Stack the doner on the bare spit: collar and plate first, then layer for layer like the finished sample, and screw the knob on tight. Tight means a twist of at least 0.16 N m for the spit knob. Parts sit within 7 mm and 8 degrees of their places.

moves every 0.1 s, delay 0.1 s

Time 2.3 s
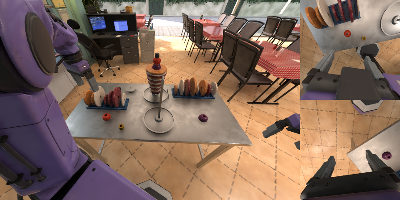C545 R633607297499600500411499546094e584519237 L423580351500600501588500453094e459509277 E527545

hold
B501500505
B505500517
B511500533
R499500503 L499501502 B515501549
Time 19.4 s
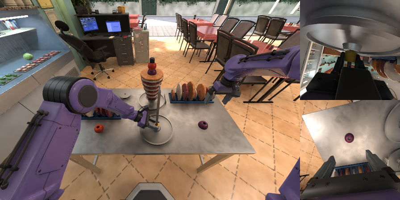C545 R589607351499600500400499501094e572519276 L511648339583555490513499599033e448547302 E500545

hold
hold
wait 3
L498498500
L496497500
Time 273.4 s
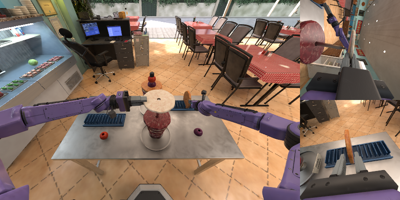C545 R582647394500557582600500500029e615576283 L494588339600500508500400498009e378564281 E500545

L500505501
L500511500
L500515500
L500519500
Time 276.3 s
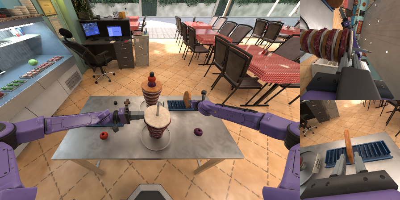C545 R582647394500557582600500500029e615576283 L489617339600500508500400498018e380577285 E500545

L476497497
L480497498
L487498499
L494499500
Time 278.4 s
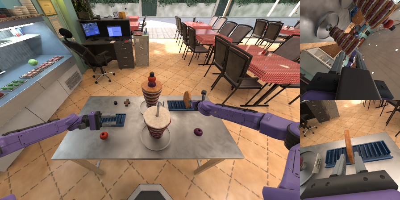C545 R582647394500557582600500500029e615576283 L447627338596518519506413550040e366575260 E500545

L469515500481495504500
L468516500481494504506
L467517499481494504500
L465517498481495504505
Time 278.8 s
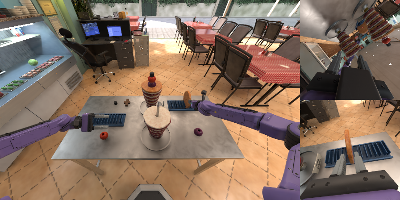C545 R582647394500557582600500500029e615576283 L434633338594528521506429570051e365576255 E500545

L465517498481495504500
L467517499480495505506
L467516499480494505500e500500501
L467515499481494504505
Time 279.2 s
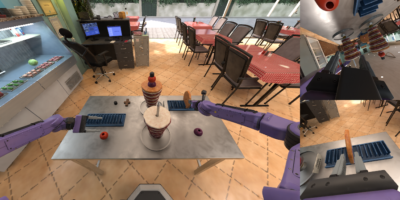C545 R582647394500557582600500500029e615576283 L421640337591538518504449586062e365576254 E500545

L467516497481494504500
L467516498481495504505
L468516498481495504500
L469517499482495504504
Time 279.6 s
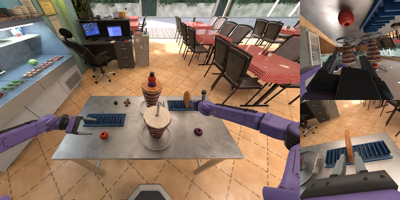C545 R582647394500557582600500500029e615576283 L409646336587547514499472596072e365575257 E500545

L471518499483495504500
L475519499484495504500
L486523499488496503500
L497526500492498502500
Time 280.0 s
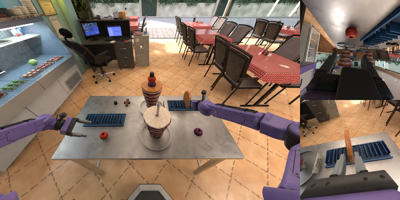C545 R582647394500557582600500500029e615576283 L398653336584554509493494600076e368573264 E500545

L507529501
L512530502499500501505
L513528502
L511523502500499500497
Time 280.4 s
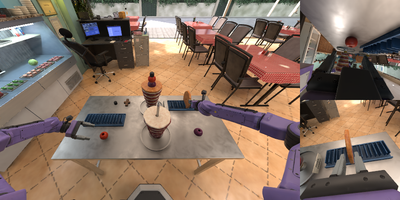C545 R582647394500557582600500500029e615576283 L401664336583555507493499600081e371575271 E500545

L507516501
L504509501
L502504500
hold
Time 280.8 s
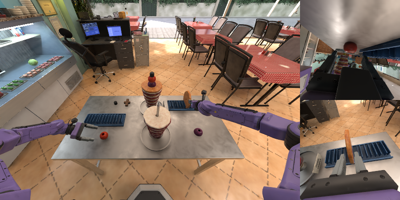C545 R582647394500557582600500500029e615576283 L403669337583555507492499600078e373579275 E500545

hold
hold
R500501501
R500502502500500500503
R499504505
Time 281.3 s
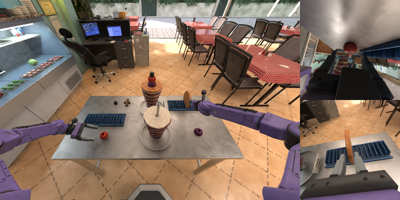C545 R582647394500557582600500500029e615576283 L403669337583555507492499600078e373579275 E500545

R500506507500500500496
R500508510
R499509512
R499509513
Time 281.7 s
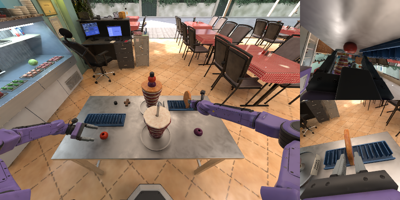C545 R582650397500557582600500500028e613577285 L403669337583555507492499600078e373579275 E500545

R499508512
R500505509
R501503505
R501502502
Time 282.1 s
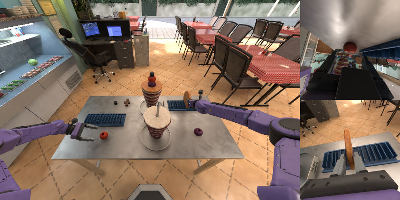C545 R581652401500557582600500500028e610579289 L403669337583555507492499600078e373579275 E500545

hold
hold
R500499500500500500473
hold
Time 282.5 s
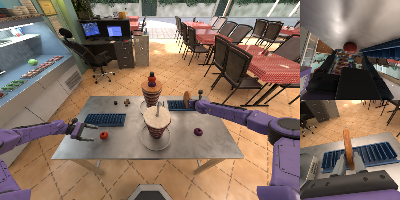C545 R581653401500557582600500500028e609579289 L403669337583555508492499600078e373579275 E500545

hold
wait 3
R500496500
R500491499
R500482497
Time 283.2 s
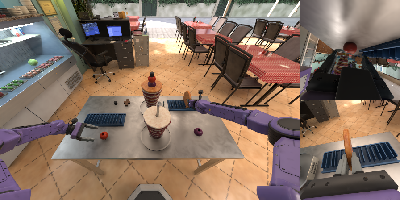C545 R582653401500557582600500500016e609579289 L403669337583555507492499600078e373579275 E500545

R501475493501499500500
R501469486502497499500
R500469479503495499500
R498472470505491498500
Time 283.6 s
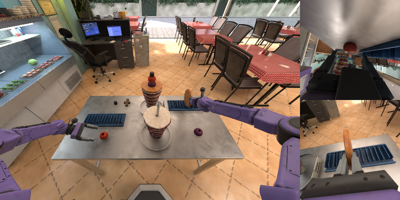C545 R582645399499557582600499501016e612574286 L403669336583555507492499600078e373579275 E500545

R496475464506488497500
R494478463508485496500
R492478466509483496500
R490477473510482496500
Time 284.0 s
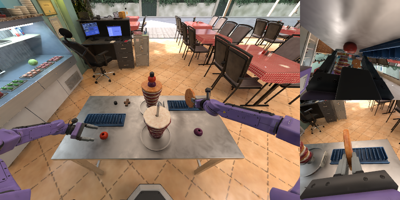C545 R580636387490552585599495515016e621572273 L403669336583555507492499600078e373579275 E500545

R489475480510481495500
R487473485511481494500
R487472487511481494500
R487472486511482495500
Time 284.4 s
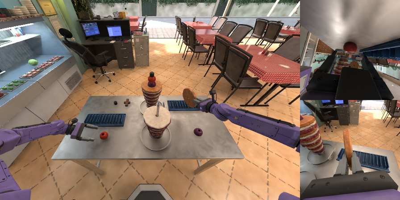C545 R576627379472543586592486537016e627573261 L403669337583555507492499600078e373579275 E500545

R487472485511482495500
R486472485512482495500
R487472485512481494500
R488472484511481494500
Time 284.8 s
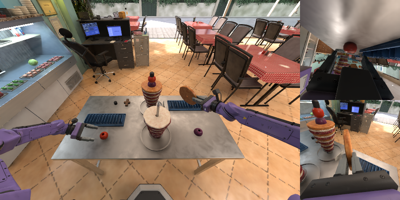C545 R571617374455534582579474555016e628570256 L403669337583555507492499600078e373579275 E500545

R489472484511482494500
R488473484511482495500
R487474484512482495500e502501492
R488476484513483495500
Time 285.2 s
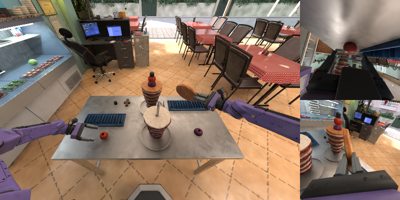C545 R566607368438528574562460567016e628564253 L403669337583555507492499600078e373579275 E500545

R489478484514484495500
R489480485515486496500
R489482485516487496500
R489485486518488496500
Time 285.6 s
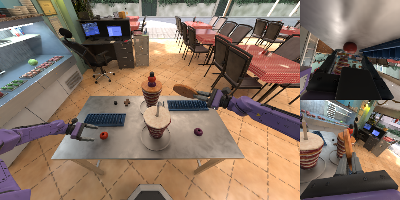C545 R562599362425521563544444571016e629566250 L403669336583555507492499600078e373579275 E500545

R489486486519488496500
R489487486519488497500
R490487485518489497500
R490488485518489497500
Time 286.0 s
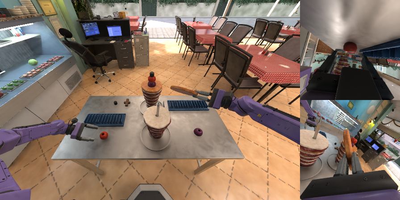C545 R557594357417512554530427561016e630571249 L403669337583555507492499600078e373579275 E500545

R489488486519489497500
R489488486519488497500
R489488486518489496500
R490487486518489496500
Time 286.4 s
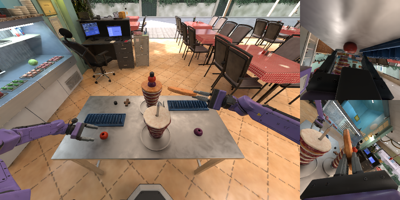C545 R553589352410505543517413546016e630572250 L403669337583555507492499600078e373579275 E500545

R490488485518489497500
R490488485519489497500
R489489485518489497500
R487490485517489497500
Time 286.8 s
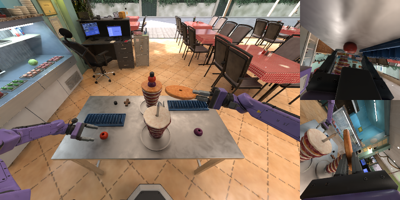C545 R550585346405501530507404526016e629570251 L403669337583555507492499600078e373579275 E500545

R484492486515490498500
R478496488512492498500
R471499489509495499500
R464503490506497500500
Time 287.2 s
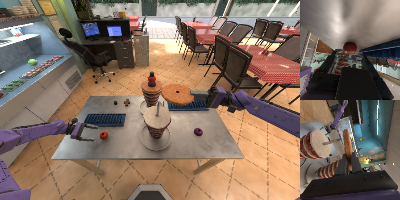C545 R544582341402501518501400507016e628568254 L403669337583555507492499600078e373579275 E500545

R460506491504498501500
R461507492
R465507493501499501500
R475506495
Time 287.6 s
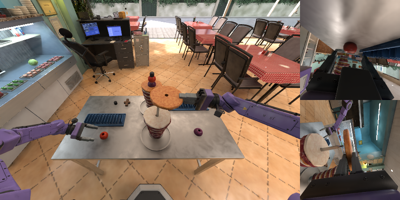C545 R529584338401500514500400500016e626564260 L403669337583555507492499600078e373579275 E500545

R485504497500499501500
R494501498
R498500499
hold
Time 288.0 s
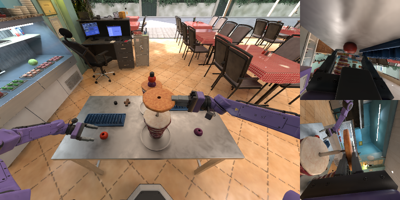C545 R522586337401500513500400500016e624563264 L403669337583555507492499600078e373579275 E500545

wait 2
R501500500
R501503499
R501506498
R501510498
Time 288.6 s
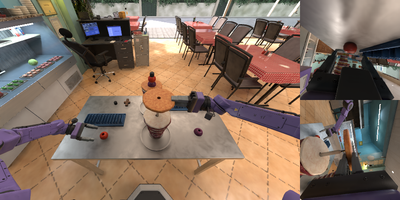C545 R522587337401500513500400500016e624563264 L403669337583555507492499600078e373579275 E500545

R501514499
R500518500
R500521500
R499522500
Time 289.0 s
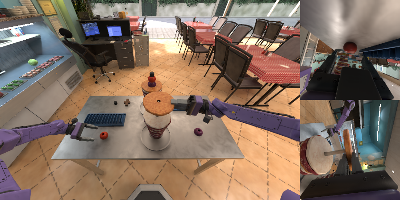C545 R522592337401500513500400500016e624565265 L403669337583555507492499600078e373579275 E500545

R500522500
R500523500
R500526499501500501500
R500529499
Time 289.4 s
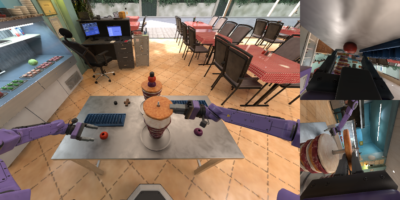C545 R522602337401500513500400500016e623567268 L403669337583555507492499600078e373579275 E500545

R500529499
R500524499
R500517499
R500510500
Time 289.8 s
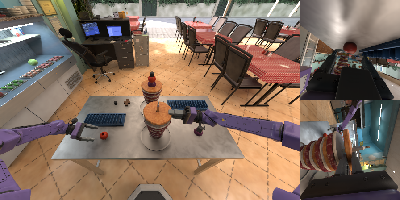C545 R522612336401499513501400500016e622570272 L403669336583555507492499600078e373579275 E500545

R500505499
hold
hold
hold
R500497500500500500514
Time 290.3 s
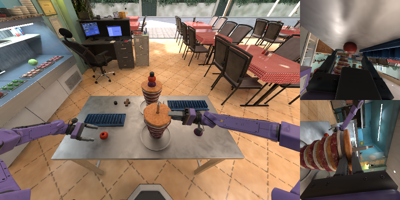C545 R522615336401500513500400500016e621571273 L403669337583555507492499600078e373579275 E500545

R500496500500500500508
R500500500
hold
R502499500
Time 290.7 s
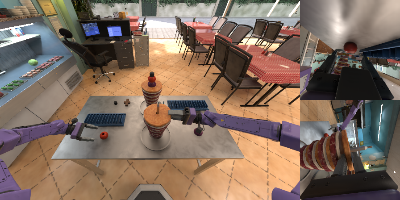C545 R522614337401500513500400500024e622571273 L403669337583555507492498600078e373579275 E500545

R504499499
R508499498
R513500498
R518499497
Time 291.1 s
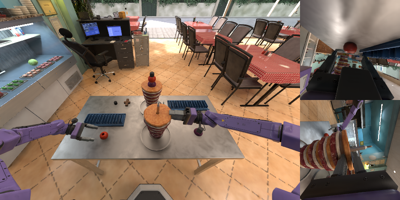C545 R524614336401500513500400500024e622571272 L403669337583555507492499600078e373579275 E500545

R522498497
R525497496
R526497496
R521498497
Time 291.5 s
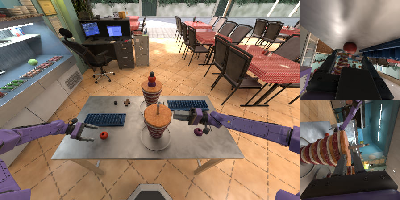C545 R531613335401500513500400500024e625572266 L403669337583555507492499600078e373579275 E500545

R513498499
R506499500
hold
hold
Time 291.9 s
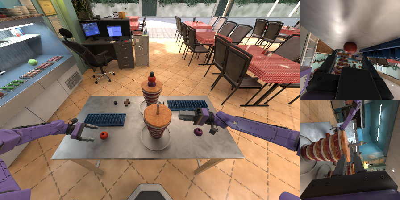C545 R537612335401500513500400500024e626572262 L403669337583555507492499600078e373579275 E500545

hold
R501500499499500500500
R505500499498501500500
R514500499496502499500
R523500498493503498505
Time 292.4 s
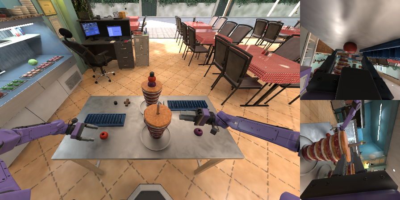C545 R538612334401500514500400501024e627573261 L403669337583555507492499600078e373579275 E500545

R531502498490504498500
R535505498487505497506
R533509501484506496500
R528513504483507496505
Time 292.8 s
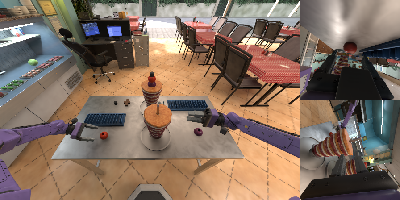C545 R550614334402506519497401515030e629576253 L403669337583555507492499600078e373579275 E500545

R524515506482507496500
R523516506482507496505
R523516506482507495500
R524516505482508495505
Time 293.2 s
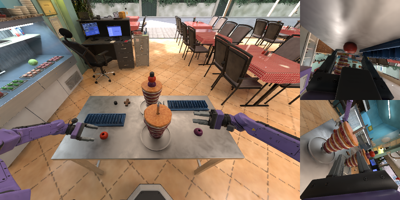C545 R559619336405516526495408538040e631580246 L403669337583555507492499600078e373579275 E500545

R524516505482508495500
R524515505482508495505
R523515505482507495500
R523516505482507496505
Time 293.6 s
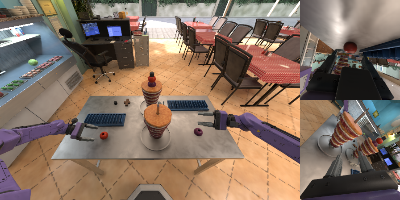C545 R568625338409528530494420559050e631583243 L403669337583555507492499600078e373579275 E500545

R524516505482507496500
R525516504482507495505
R525516504482508495500
R523516504482507495505
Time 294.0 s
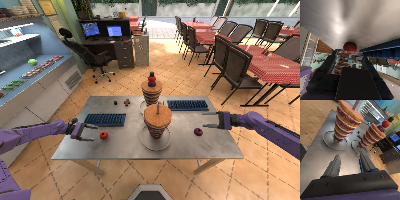C545 R577631340414540530497436577060e631582243 L403669337583555507492499600078e373579275 E500545

R523516503482507495500
R524516503482507495505
R524517503482508495500
R524517503482508495505
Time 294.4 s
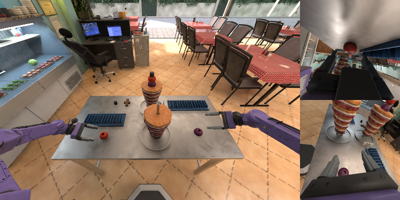C545 R586638341419552527502456590070e631579247 L403669337583555507492499600078e373579275 E500545

R523516504483508495500
R523516505483507495505
R523516504482507495500
R523516503482507495504
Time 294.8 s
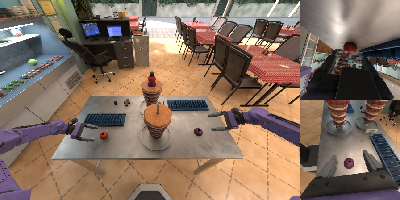C545 R595644342425562521509477597080e629573254 L403669337583555508492499600078e373579275 E500545

R520517502484507496500
R515519501487506497500
R506524501491504497500
R498528501495502498500
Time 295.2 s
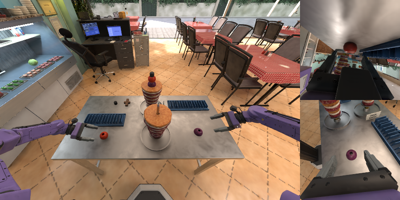C545 R602651343429569514517497599084e626570263 L403669337583555507492499600078e373579275 E500545

R492531502
R490532503
R489529502500500500500
R491525501
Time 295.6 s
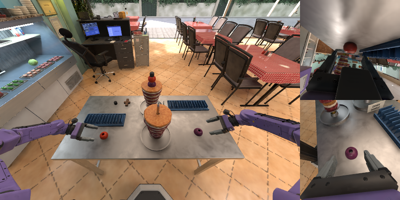C545 R599662344430570513517500598084e623572270 L403669337583555507492499600078e373579275 E500545

R494516501
R497508500
R499502501
hold
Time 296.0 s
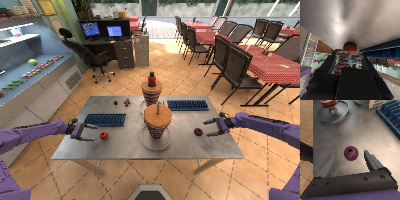C545 R597668344430570513517500598084e621575274 L403669337583555507492499600078e373579275 E500545

R500500500
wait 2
R498501500
R496504501500500500503
R491509502
R487514503500500500495
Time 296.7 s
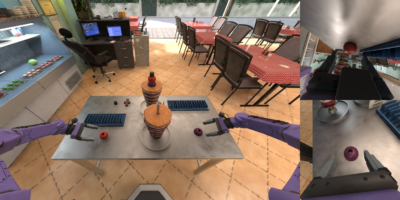C545 R596668344430570513518499598087e621576274 L403669337583555507492499600078e373579275 E500545

R483516504
R483517503500500499497
R486515503
R490513502500500500500
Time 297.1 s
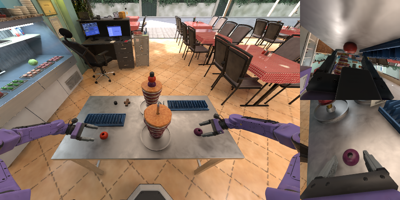C545 R592673345430570513517500598079e619578278 L403669337583555507492499600078e373579275 E500545

R494511501
R496509500
R498506500
R499504500500500500503
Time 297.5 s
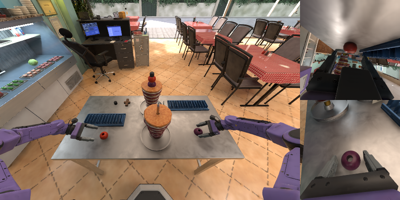C545 R588679346430570512517500598079e617580280 L403669337583555507492499600078e373579275 E500545

hold
R500500500500500500495
hold
R500500500500500500495
